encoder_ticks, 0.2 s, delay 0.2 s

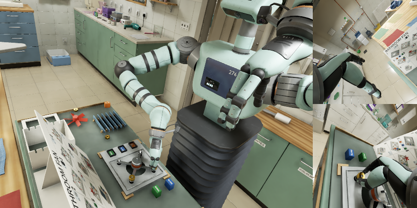R joints 63 40 -86 117 46 -69 85, 374 -8 904, -1 0 -100, 76 64 -1, 6, tips 15 27 104, 13 54 106, 6 38 53. L joints 106 74 -62 90 124 -110 76, 511 270 1368, 0 0 -100, -100 0 0, 81, tips 13 10 103, 18 -89 104, 3 -90 105. Torso joints 335. Base. Camera 797 367 1512, -62 -60 -51, -75 65 14
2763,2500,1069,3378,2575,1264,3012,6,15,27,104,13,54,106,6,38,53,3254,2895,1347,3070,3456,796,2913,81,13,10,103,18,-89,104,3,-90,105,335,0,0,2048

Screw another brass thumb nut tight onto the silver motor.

2690,2396,1129,3380,2637,850,3444,0,15,44,96,17,29,94,6,38,53,3257,2895,1346,3072,3457,794,2915,81,13,10,103,18,-89,104,3,-90,105,335,0,0,2048
